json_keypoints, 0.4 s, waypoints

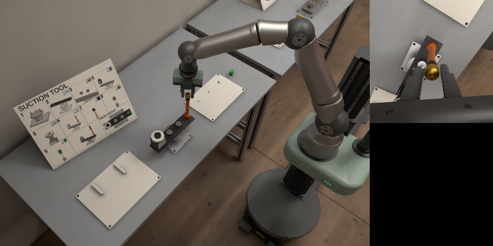R 281 -498 221, 0 0 -100, -57 82 0, 27. Base. Camera 971 69 1249, -45 -38 -81, -66 75 1
{"arm": {"points": [281.2, -498.5, 341.0, 294.6, -517.7, 221.0, 267.8, -478.7, 221.1]}, "base": [0.0, 0.0, 0.000]}

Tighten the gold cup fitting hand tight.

{"arm": {"points": [280.6, -499.4, 341.9, 281.9, -514.0, 221.8, 279.6, -483.8, 221.9]}, "base": [-0.2, 0.0, 0.000]}
